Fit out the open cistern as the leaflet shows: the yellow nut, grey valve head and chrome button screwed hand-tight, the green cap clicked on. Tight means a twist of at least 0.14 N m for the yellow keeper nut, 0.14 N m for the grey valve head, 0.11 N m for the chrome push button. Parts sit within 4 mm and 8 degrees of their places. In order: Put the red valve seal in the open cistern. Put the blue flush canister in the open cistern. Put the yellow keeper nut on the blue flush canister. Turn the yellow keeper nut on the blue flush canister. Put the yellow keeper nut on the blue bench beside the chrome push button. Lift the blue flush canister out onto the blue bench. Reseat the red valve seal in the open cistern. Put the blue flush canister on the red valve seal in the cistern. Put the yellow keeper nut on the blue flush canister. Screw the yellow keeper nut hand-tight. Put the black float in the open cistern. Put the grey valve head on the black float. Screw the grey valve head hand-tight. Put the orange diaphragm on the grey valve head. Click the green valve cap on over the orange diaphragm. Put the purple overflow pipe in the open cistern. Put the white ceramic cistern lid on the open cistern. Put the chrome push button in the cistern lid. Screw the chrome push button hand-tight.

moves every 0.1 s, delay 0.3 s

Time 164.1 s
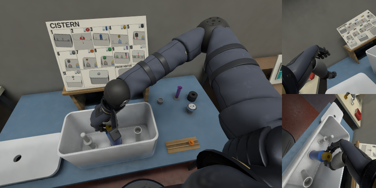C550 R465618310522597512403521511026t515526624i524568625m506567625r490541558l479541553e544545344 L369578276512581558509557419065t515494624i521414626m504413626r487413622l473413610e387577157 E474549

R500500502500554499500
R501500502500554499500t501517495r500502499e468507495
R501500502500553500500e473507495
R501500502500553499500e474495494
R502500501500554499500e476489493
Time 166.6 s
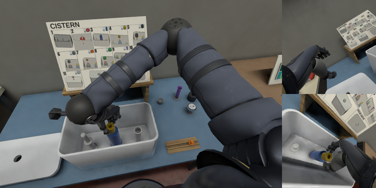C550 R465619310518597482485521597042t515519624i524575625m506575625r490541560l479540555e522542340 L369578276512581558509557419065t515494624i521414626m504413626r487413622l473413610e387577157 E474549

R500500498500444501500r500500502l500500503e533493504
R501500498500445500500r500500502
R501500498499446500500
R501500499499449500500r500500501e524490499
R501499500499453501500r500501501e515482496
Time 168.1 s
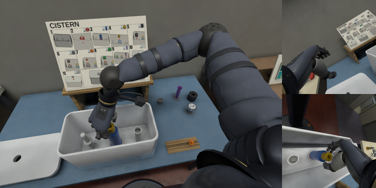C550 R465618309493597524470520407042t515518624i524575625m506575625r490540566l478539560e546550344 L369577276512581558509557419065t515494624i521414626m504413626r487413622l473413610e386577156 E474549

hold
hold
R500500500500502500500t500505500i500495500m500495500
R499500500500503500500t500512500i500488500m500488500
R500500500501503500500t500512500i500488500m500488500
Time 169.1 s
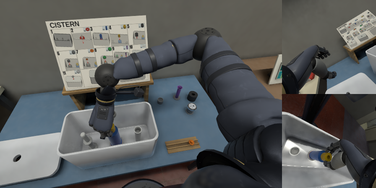C550 R465618309490597523480521404027t514524625i525567626m506566626r490540566l479539559e545552344 L369577276512581558509557419065t515494624i521414626m504413626r487413622l473413610e387577157 E474549

R499500500501547500500i498489497r500500497l501500497e509484499
R499500500500546500500r500500497
R499500500500545500500t503522493i498487497m500489496r500500497l500500498e501498500
R499500501500546500500t503525492i498486496m499488496r500500497l500500498
R499500501501547500500t504527491i498485496l500501498
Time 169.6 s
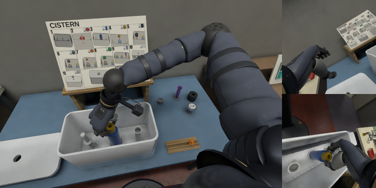C550 R465619310508597524423521440026t515526624i524568625m506567625r490540561l480539555e549547344 L369578276512581558509557419065t515494624i521414626m504413626r487413622l473413610e387577157 E474549

R499500501501550499500t503526491r500501498
R499500502500553499500t503519494i498489497m500492497l500501499
R499500502500554500500t503521493i498488496m501490496r499501498l500501499e472505500
R500500502501553500500t503524492i498487496r499501499
R500500502501553499500t503526491i497486496m500489496l500501499
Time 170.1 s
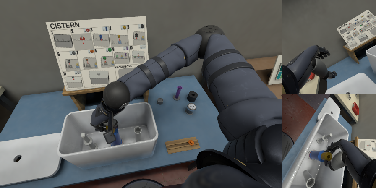C550 R465619310523597508405521523026t515527624i524568625m505567625r491541558l479540552e544551344 L369578276512581558509557419065t515494624i521414626m504413626r487413622l473413610e387577157 E474549

R500500502500554499500t503527491r500502499e466508496
R501500502500554499500
R501500502500553499500i498486496l500501500e470489493 Le500500500
R502500501499553499500t507527490e472472492
R503500501500552499500
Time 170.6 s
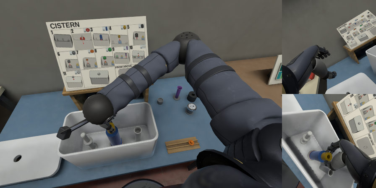C550 R465619310520597486467520592025t512526624i524567625m506567625r490543556l478541551e528555343 L369578276512581558509557419065t515494624i521414626m504413626r487413622l473413610e387577157 E474549

R503499500500546499500t512527490m500488495e489497497
R501499500499535500500e491490496
R498499501499520500500t515525491i497485495m500491496
Rt516525491m499494498
hold
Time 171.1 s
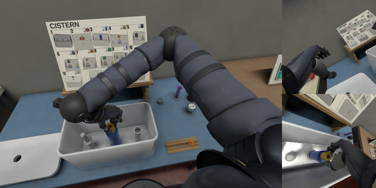C550 R466619309503597476547520586021t507529623i525567625m506563623r490543556l478542551e517547339 L369578276511581558508557419065t515494624i521414626m504413626r487413622l473413610e386577157 E474549

Rt517524492i497483495
Rt512516496i498489497m500497499
Rt503504500i499497500m501500500
R495498502t500499500i500501500m501502500
R495497502t501498500i500502500m500503500
R497493502t502497500i500503500m500503500
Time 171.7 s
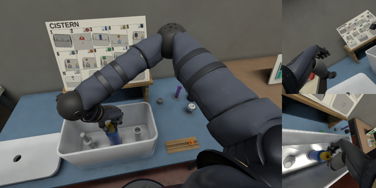C550 R466619309502597476552520583021t507529623i524568625m506562623r490543556l478542551e517546339 L369578276511581558508557419065t515494624i521414626m504413626r487413622l473413610e386577157 E474549

R499480503500500501500t503494500i500505500m500505500r500500501l500500501
R505469508501501503500t506485501i500513500m500515501r500497503l501498503e513467499
R519467521505504505500t506479501i500520500m500523501r500498506l501497504e529448498
R532471534509507507500t505481501i499517500m500520501r500499504l500499503e546455500
R540480540510509508500i499508499r500500502l500499502e557475503
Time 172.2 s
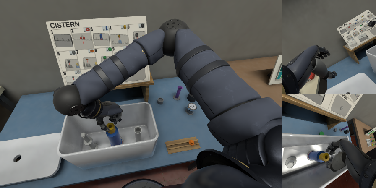C550 R466611311500597476553520583039t509520623i525576626m506572624r490542557l478541552e520540339 L369578276512581558509557419065t515494624i521414626m504413626r487413622l473413610e387577156 E474549

R544489542511509507500t502496500r500500502l500500502
R546497542511508506500t501499500
R547502540511508505500r500500502l500500502
R548507537510507503500r500500502
R549510535510507502500r500500502l500500502
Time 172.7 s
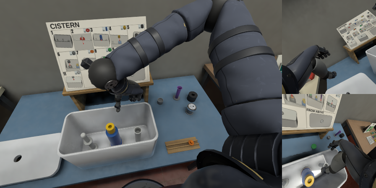C550 R486603332485599496562513577075t515501624i524592625m506592625r490541563l478540556e549528340 L369578276512581558508557419065t515494624i521414626m504413626r487413622l473413610e387577156 E474549

R550514534509507502500r500500502l501500502
R550517532508507501500
R550520530507506500500
R551521528506506500500e547529478
R552522526505507499500e546533475
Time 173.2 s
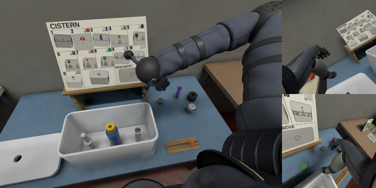C550 R512608352480597514571504570076t515501624i524592625m506592625r490541566l479539559e579536334 L369578276512581558509557419065t515494624i521414626m504413626r487413622l473413610e387577156 E474549

R552523526504507499500e540531473
R552525525503507499500
R552525524502507500500
R551525523501507500500
R551526523501508500500
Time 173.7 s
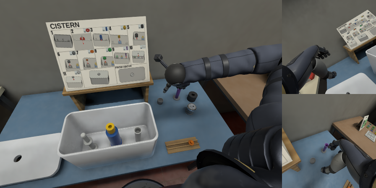C550 R540621367483596524579499561076t515501624i524592625m506592625r490541566l479539559e601551321 L369578276512581558508557419065t515494624i521414626m504413626r487413622l473413610e387577156 E474549

R551528523501508500500
R550530522500508501500
R547532521500508501500
R540534518500507501500
R525532513500505501500
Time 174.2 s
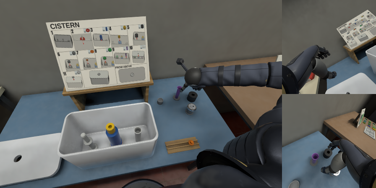C550 R568635379486595526587499549076t515501624i524592625m506592625r490541566l479539559e610555311 L369578276512581558509557419065t515494624i521414626m504413626r487413622l473413610e387577156 E474549

R512526507
R504513502
R500503500
hold
R500500500
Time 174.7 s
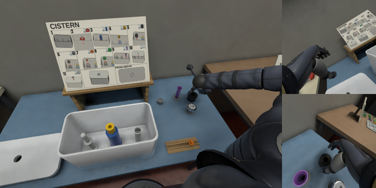C550 R580650385487595527590500543076t515501624i524592625m506592625r490541566l479539559e609558313 L369578276512581558509557419065t515494624i521414626m504413626r487413622l473413610e387577156 E474549

R500503500
R499512500
R499520499501500500500e494509506
R499522499e494511506
R500519499e494509506
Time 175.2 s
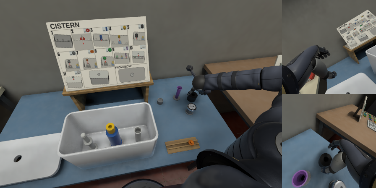C550 R580652385487595527591500542076t515501624i524592625m506592625r490541566l479539559e608558314 L369578276512581558509557419065t515494624i521414626m504413626r487413622l473413610e387577156 E474549

R500510500e496505504
R500503500e499504500
Re500500500
hold
hold
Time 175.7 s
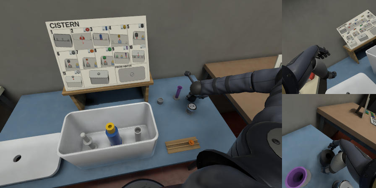C550 R580659385487595528590500543076t515501624i524592625m506592625r490541566l479539559e605562316 L369578276512581558508557419065t515494624i521414626m504413626r487413622l473413610e387577156 E474549

hold
R501501500t500506500i500492500m500494500
Rt500512500i500486500m500488500
R501501500t500512500i500486500m500488500
Rt500511500i500494500m500489500
Rt500503500i500496500m500495500
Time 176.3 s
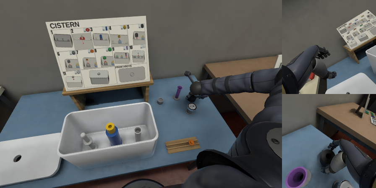C550 R580659385487595528590500543068t515505624i524587625m506588625r490541566l479539559e605562317 L369578276512581558509557419065t515494624i521414626m504413626r487413622l473413610e387577157 E474549

Rt500499500i500499500m501500500
Rt501506499i500496500m500497499r500500499l500500499
Rt501514499i499494500m500495499r500500497l500500497
R500498500t501518498i499492499m500493498
R500489499m500493498r500500497l501500497
